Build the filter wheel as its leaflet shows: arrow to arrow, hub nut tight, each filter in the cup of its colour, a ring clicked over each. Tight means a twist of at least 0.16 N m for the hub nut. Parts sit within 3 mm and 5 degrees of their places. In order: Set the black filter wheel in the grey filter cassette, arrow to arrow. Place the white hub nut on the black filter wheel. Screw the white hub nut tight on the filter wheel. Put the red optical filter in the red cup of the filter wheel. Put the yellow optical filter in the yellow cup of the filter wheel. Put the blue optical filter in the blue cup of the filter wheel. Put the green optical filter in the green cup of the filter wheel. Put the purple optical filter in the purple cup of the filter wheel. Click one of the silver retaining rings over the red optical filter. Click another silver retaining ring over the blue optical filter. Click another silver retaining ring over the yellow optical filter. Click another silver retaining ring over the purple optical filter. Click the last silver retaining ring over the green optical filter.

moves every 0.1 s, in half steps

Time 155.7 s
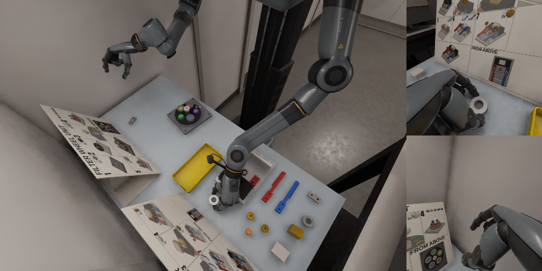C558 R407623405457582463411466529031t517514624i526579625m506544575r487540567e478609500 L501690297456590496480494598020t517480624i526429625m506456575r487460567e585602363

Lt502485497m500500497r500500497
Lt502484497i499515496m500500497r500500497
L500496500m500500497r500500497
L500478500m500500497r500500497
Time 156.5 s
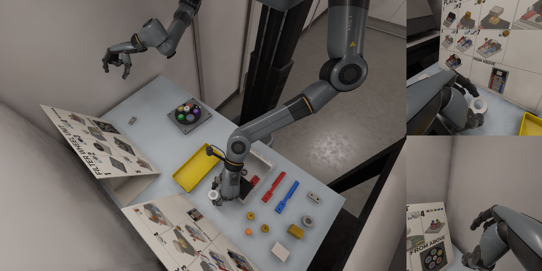C558 R407623404457582463411466529031t517514624i526579625m506544575r487540567e478609500 L501677300456590496480494598018t515478623i526431625m506456567r487459559e593599361

L485448584m500500497
L484468597m500499498r500499499
L481478600
L479488603500502500500e502520525
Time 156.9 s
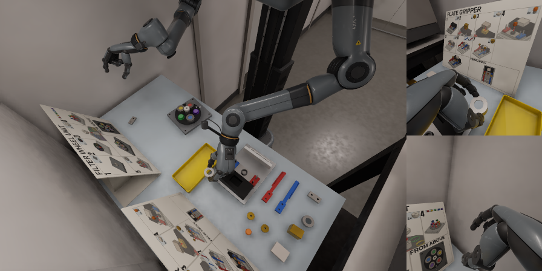C558 R407623405457582463411466529031t517514624i526579625m506544575r487540567e478609500 L497668320456590496480494598018t516478623i526431625m506455564r487458557e599601365

L480492605e498520524
L482492604e494522530
L482492604e489524534
L480492605e485524535
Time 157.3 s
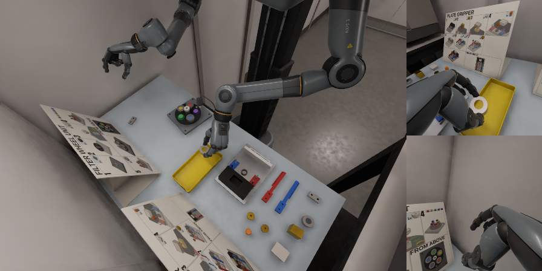C558 R407623404457582463411466529031t517514624i526579625m506544575r487540567e478609500 L493666342456590496481494598018t516478623i526431625m506455564r487458557e598606371

L482494604499500498500e481524536
L481494602e479522537
L481492602e477522538
L481492602e476522540
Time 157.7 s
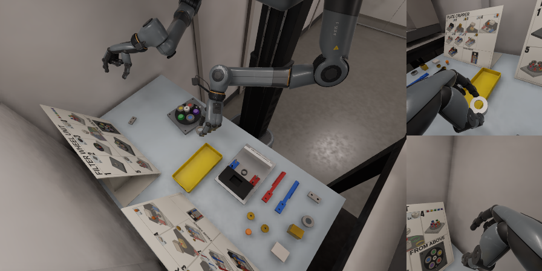C558 R407623405457582463411466529031t517514624i526579625m506544575r487540567e478609500 L489664365456590496480495598018t516478623i526431625m506455564r487458557e593611379

L482496604e473520544
L482500604e470518547
L482508600e468516547
L484526593502502499500e467514546
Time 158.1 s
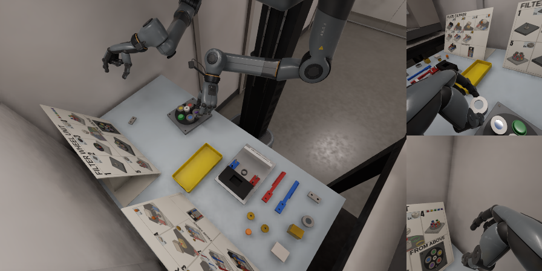C558 R407623405457582463411466529031t517514624i526579625m506544575r487540567e478609500 L485664387456590496480495598018t516478623i526431624m506455564r487458557e587615389

L486542579t505483496r500499499e471510542
L491546552e478506529
L496540525
L500524506
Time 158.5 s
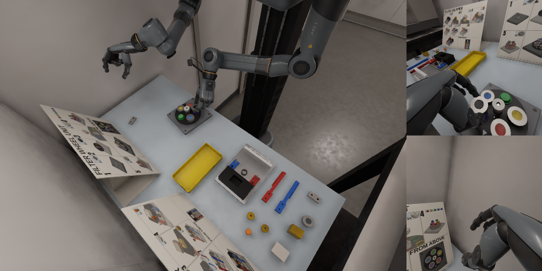C558 R407623405457582463411466529031t517514624i526579625m506544575r487540567e478609500 L483673399456590496481495598018t517478623i526431624m506455564r486457556e582616396

hold
L501502497500500500500
hold
hold
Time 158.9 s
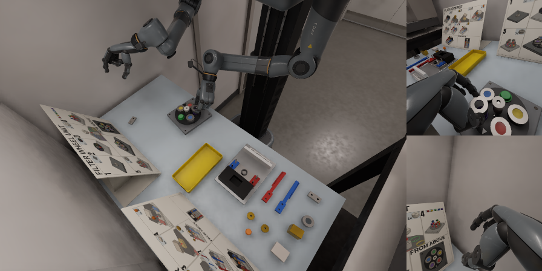C558 R407623405457582463411466529031t517514624i526579625m506544575r487540567e478609500 L483674399456590497481495598018t517478623i526431624m506455564r486457556e582616396

hold
L501504502
L501508504
L499510504
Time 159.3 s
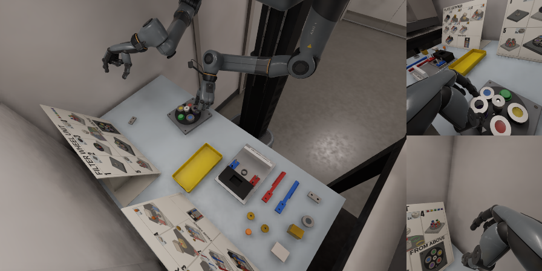C558 R407623405457582463411466529031t517514624i526579625m506544575r487540567e478609500 L483676399456590497481495598018t517478623i526431624m506455564r486457556e581616396

L498510505
L499510504
L501510502
L500510500
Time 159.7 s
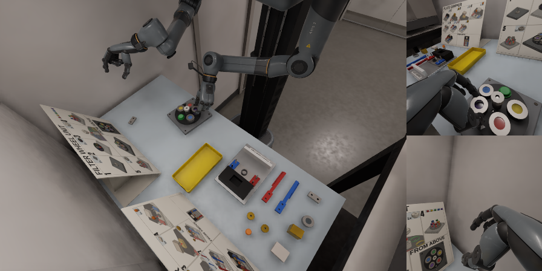C558 R407623405457582463411466529031t517514624i526579625m506544575r487540567e478609500 L482678400456590497481495598018t517478623i526431624m506455564r486457556e581616397

L500510500
L500510500
L500508500
L500508500
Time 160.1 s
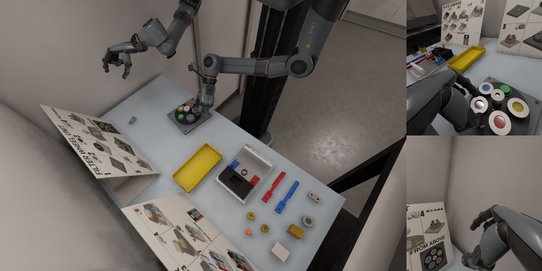C558 R407623405457582463411466529031t517514624i526579625m506544575r487540567e478609500 L482680400456590497481495598018t517478623i526431624m506455564r486457556e580616397

L500510500
L500512500
L503512501
L500514500t502483496
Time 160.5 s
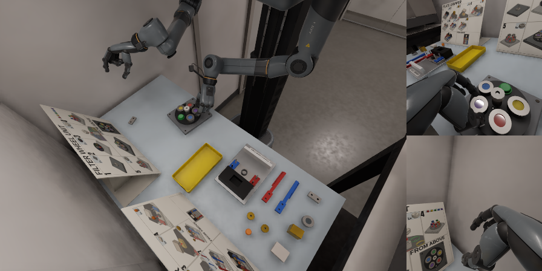C558 R408623405457582463411466529031t517514624i526579625m506544575r487540567e478609500 L482681400456590497481495598018t518477623i526430624m506455564r486457556e580616398

L500518500
L499500498
hold
hold
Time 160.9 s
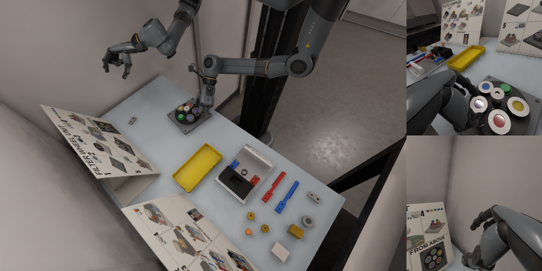C558 R407623405457582463411466529031t517514624i526579625m506544575r487540567e478609500 L482681400456590497481494598018t516477623i526430624m506455564r486457556e580616398

hold
hold
hold
L500502500500498500500t502489498i499512497
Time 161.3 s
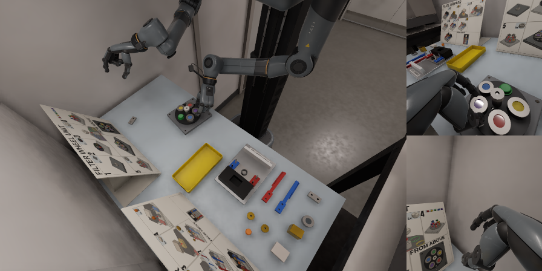C558 R407623405457582463411466529031t517514624i526579625m506544575r487540567e478609500 L482681400456590497481494598018t516477623i526430624m506455564r486457556e580616398

L501502502500496500500t501497500i500503500
Lt500501500i500499500
Lt500501500i500499500
Lt500502500i500498500
L499500498t500503500i500498500
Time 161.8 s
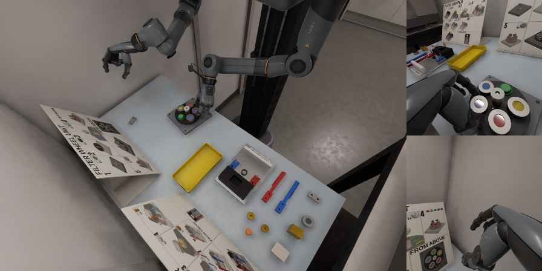C558 R407623405457582463411466529031t517514624i526579625m506544575r487540567e478609500 L482681400456590496480494598020t517478623i526428625m506455564r486457556e580617398

L499480498t500506500i501496500m500501502r500501502
L503458497t500507500i500496500m500500506r500502506
L517438481496500501500t500504500m500502507r500503506
L533432461491498503500m500501507r500502507e542494470
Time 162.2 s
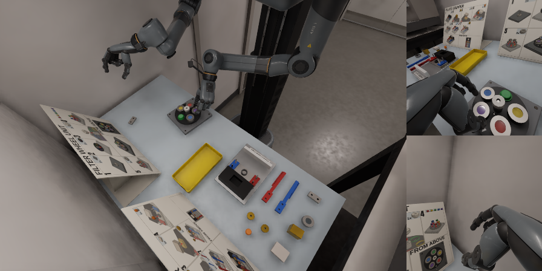C558 R407623405457582463411466529031t517514624i526579625m506544575r487540567e478609500 L484673399456590495480495598028t517485623i526424625m506456569r487459561e583616397

L548450445481496507500m500500505r500501505e550490461
L559474434472494512500m500499504e554488462
L562490429467492514500e553484464
L562498429464492513500t500502500i500497500r500500501e547482466
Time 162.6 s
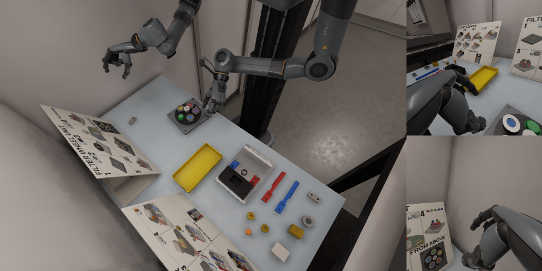C558 R407623405457582463411466529031t517514624i526579625m506544575r487540567e478609500 L495665385450584478476511596029t516485623i526423625m506456574r487460566e594614389

L565502426467492510500e545480467
L567502421472494506500e547478466
L566500417480494499500e549472464
L567498414490494489500e548468462
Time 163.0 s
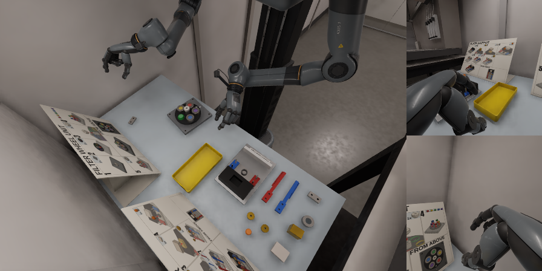C558 R407623405457582463411466529031t517514624i526579625m506544575r487540567e478609500 L509665368449576459471529591032t516487623i527421625m506456575r487460566e605609382

L567498414496494482500e548464462
L566498417500496481500e546460462
L564496418501496480500e542456464
L563496416501496480500e539456467
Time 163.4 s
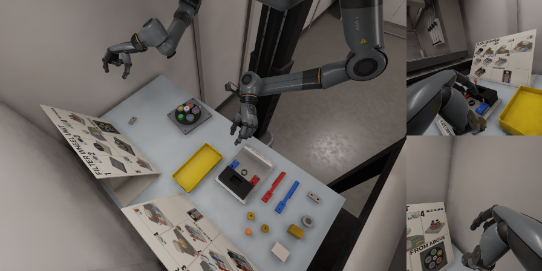C558 R407623405457582463411466529031t517514624i526579625m506544575r487540567e478609500 L524665349461581457472534590032t516487623i527421625m506456575r487460566e615600373

L565498415501494478500e535456468
L565498415501494478500e531454468
L566496417501496480500e527452469
L565498415501496480500e524452472
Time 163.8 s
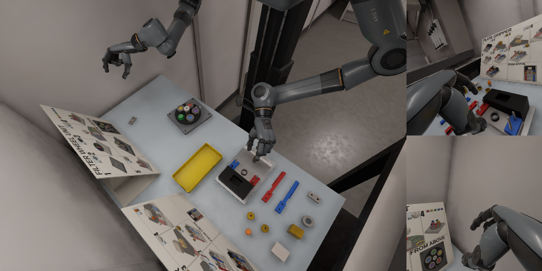C558 R407623405457582463411466529031t517514624i526579625m506544575r487540567e478609500 L539665331475587457475537589032t516487623i527421625m506456575r487460566e622590366

L563498416499496479500e518456474
L564496418501496478500e515458476
L564496418505494477500e513458476
L560496419506494476500e506460476
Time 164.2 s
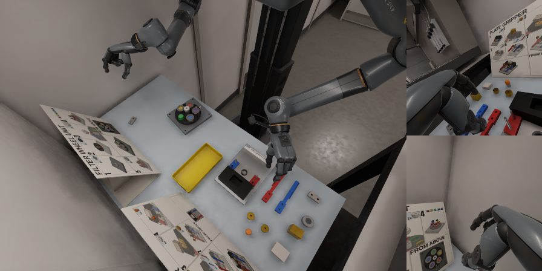C558 R407623405457582463411466529031t517514624i526579625m506544575r487540567e478609500 L554664313491590458478539589032t516487623i527421625m506456575r487460566e626580361

L552496426511494473500e500464477
L547498435517494471500e494470477
L539500442521494469500
L534500447523494469500
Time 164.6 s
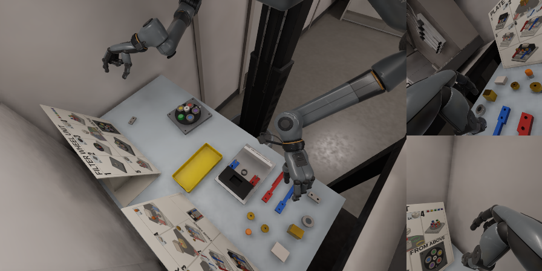C558 R407623405457582463411466529031t517514624i526579625m506544575r487540567e478609500 L566665298512594469482532593032t516487623i527421625m506456575r487460566e625574356

L531502451523494470500
L532506453522494471500
L531510455522494471500
L530516453522494471500
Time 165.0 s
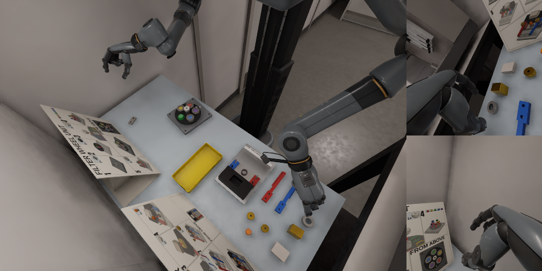C558 R407623405457582463411466529031t517514624i526579625m506544575r487540567e478609500 L574666289534593487483520597032t516487623i527421625m506456575r487460566e620573352

L533532450522494471500
L533546450518496474500
L524550466512498485500
L511542483504500494500e466524499
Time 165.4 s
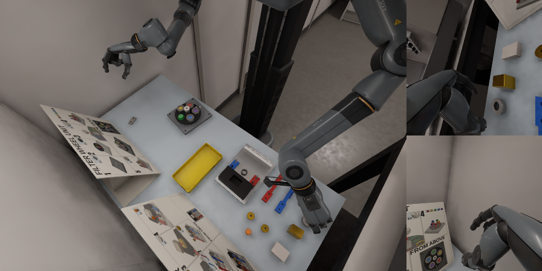C558 R407623404457582463411466529031t517514624i526579625m506544575r487540567e478609500 L581675279550587501483509598032t516487623i527421625m506456575r487460566e609581350

L505526496499500498500
hold
hold
hold
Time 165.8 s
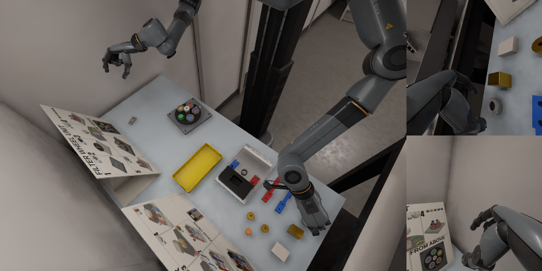C558 R407623405457582463411466529031t517514624i526579625m506544575r487540567e478609500 L581678279550586500483510598032t516487623i527421625m506456575r487460566e607582351

L501516497
L501530497
L501534497
L501528497
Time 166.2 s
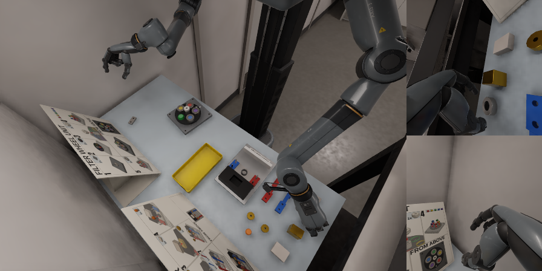C558 R407623404457582463411466529031t517514624i526579625m506544575r487540567e478609500 L582683278550586501483510598032t516487623i527421625m506456575r487460566e604585352

L501516497
L500504500
hold
hold
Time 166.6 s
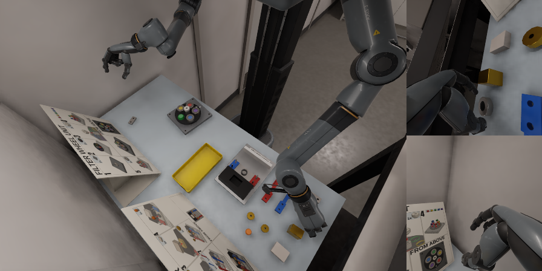C558 R407623405457582463411466529031t517514624i526579625m506544575r487540567e478609500 L582685278550586500483510598032t516487623i527421625m506456575r487460566e602587352

hold
L502504499
L504508499
L504510501
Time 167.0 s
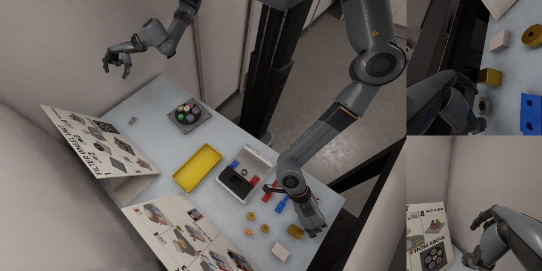C558 R407623405457582463411466529031t517514624i526579625m506544575r487540567e478609500 L582686278550586500483510598032t516487623i527421625m506456575r487460566e602587352

L503510501
L502510499
L500510500
L500510500
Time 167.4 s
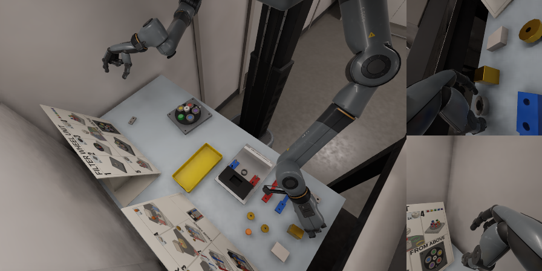C558 R407623405457582463411466529031t517514624i526579625m506544575r487540567e478609500 L582688278550586500483510598032t516487623i527421625m506456575r487460566e600589353

L500510500
L502510499
L500500500
L503498501
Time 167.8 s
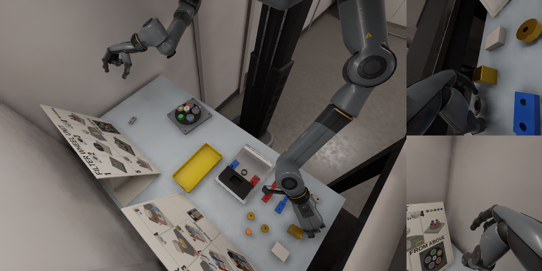C558 R407623405457582463411466529031t517514624i526579625m506544575r487540567e478609500 L582689278550586500483510598032t516487623i527421625m506456575r487460566e599590353

hold
hold
hold
hold
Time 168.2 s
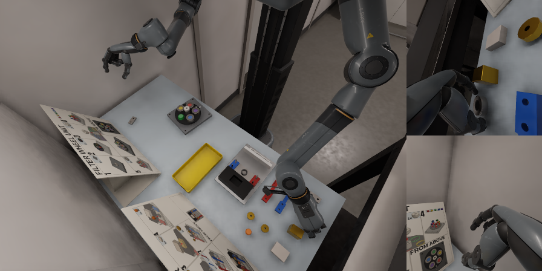C558 R407623405457582463411466529031t517514624i526579625m506544575r487540567e478609500 L583689278550586500483510598032t516487623i527421625m506456575r487460566e600589353

L497498503t501498500i500501500
L495496504t501494500i500505500
hold
Lt500495500i500505500
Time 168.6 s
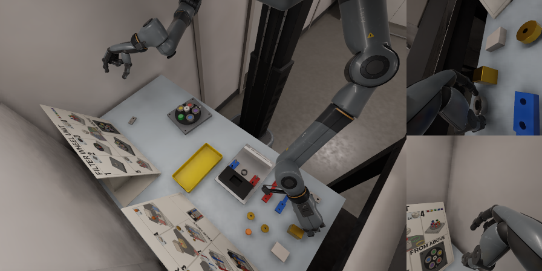C558 R407623405457582463411466529031t517514624i526579625m506544575r487540567e478609500 L582688278550586500483510598025t517482623i526425625m506456575r487460566e600589353

Lt500497500i500505500
Lt500497500
Lt500497500i500504500
Lt500497500i500504500
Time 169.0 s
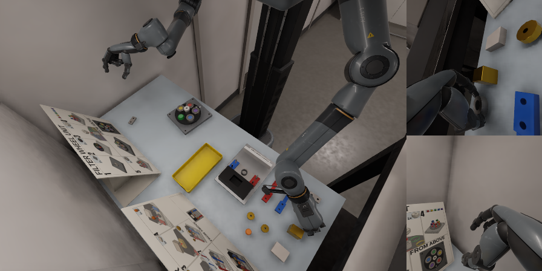C558 R407623405457582463411466529031t517514624i526579625m506544575r487540567e478609500 L582688278550586500483510598021t517480623i526429625m506456575r487460566e600589353

Lt500501500i500501500
Lt500494499i499506499m500500499r500499499
Lt501487498i499512497m500500497r500500497
Lt502483497i499515496
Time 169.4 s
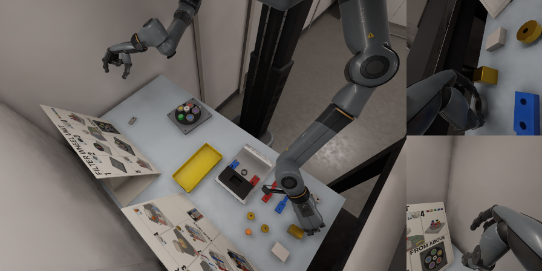C558 R407623405457582463411466529031t517514624i526579625m506544575r487540567e478609500 L582688278550586500483510598019t516478623i526431625m506456573r487460565e600589353

L500496500t502484497m500500497r500500497
L499478503t503483496i499517495m500500497r500500497
L496456506501502502500m500500497r500500497
L483436517499510509500m500500497r500500497
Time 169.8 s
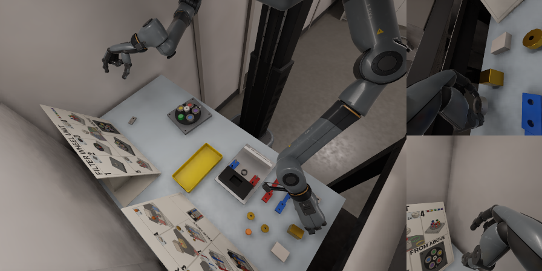C558 R407623404457582463411466529031t517514624i526579625m506544575r487540567e478609500 L581682279549587499484510598018t516477623i526431625m506456569r487460561e604586352

L471426532500518517500m500500497r500500497
L465436540499524522500
L462454543499528522500m500500497r500499498e555442499
L460470544497530522500e543450502
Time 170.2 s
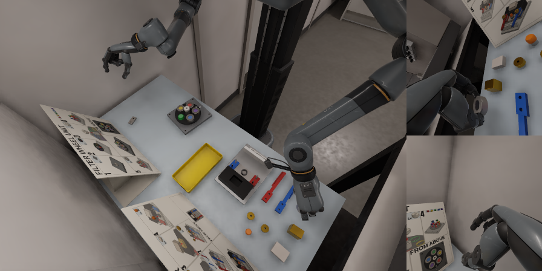C558 R407623405457582463411466529031t517514624i526579625m506544575r487540567e478609500 L573670287534593490501510599017t516477623i526431625m506456566r487459558e619573352

L458478543497532522500
L459482545495532523500m500499498r500499499
L459484546495532521500
L458490549492532520500
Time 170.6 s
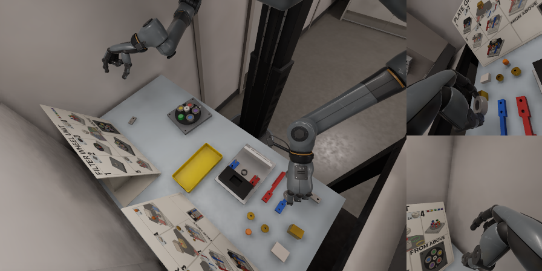C558 R407623404457582463411466529031t517514624i526579625m506544575r487540567e478609500 L563666296516597480523516596018t516477623i526431625m506455564r487458557e626566354

L455492548492532520500
L456494550492532518500
L456496550489532517500e512502511
L454498550488532515500
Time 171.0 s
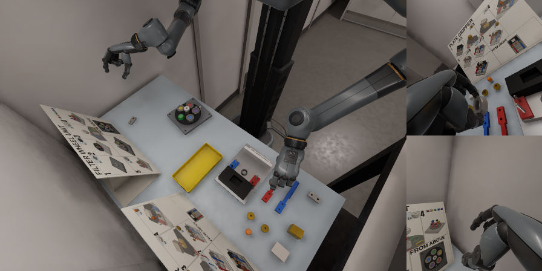C558 R407623405457582463411466529031t517514624i526579625m506544575r487540567e478609500 L553665307498596471542527587018t516477623i526431625m506455564r487458557e629566356

L454498548488534515500
L454498550488534513500
L452498551485534512500
L449496552484534510500
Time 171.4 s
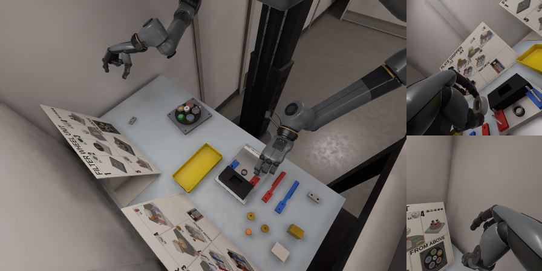C558 R407623405457582463411466529031t517514624i526579625m506544575r487540567e478609500 L542664317482591464559540570018t516477623i526431625m506455564r487458557e630570359

L447496553486534507500e492516501
L445496556484534503500e485514495
L444498556485534501500t504483496r500499499
L442496557485534499500
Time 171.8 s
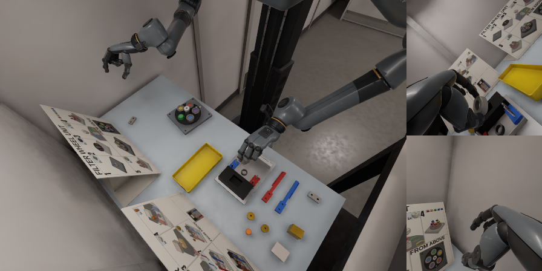C558 R407623405457582463411466529031t517514624i526579625m506544575r487540567e478609500 L529663329470586459574548548018t516477623i526431625m506455564r486458557e628574359

L442494557485534499500
L442494559483534500500
L442496559482534498500
L442496559482534496500
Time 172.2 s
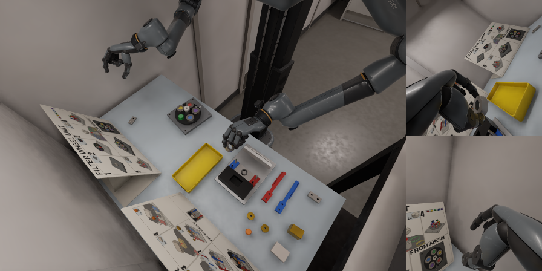C558 R407623405457582463411466529031t517514624i526579625m506544575r487540567e478609500 L516662342461581457583551521018t516477623i526431625m506455564r486457556e624578358

L440496559483534495500
L438494558485532493500
L439494560486532490500
L439492560485532488500e464516489
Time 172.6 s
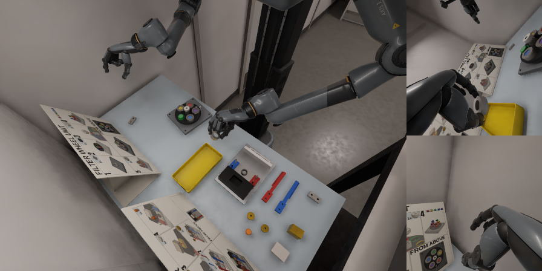C558 R407623405457582463411466529031t517514624i526579625m506544575r487540567e478609500 L503660355455579457588547494018t516477623i526431625m506455564r486457556e618583357

L439492560486532486500e460516489
L438492558488532483500e459520491
L439494560490532483500e451518488
L439494560490532483500e437508478
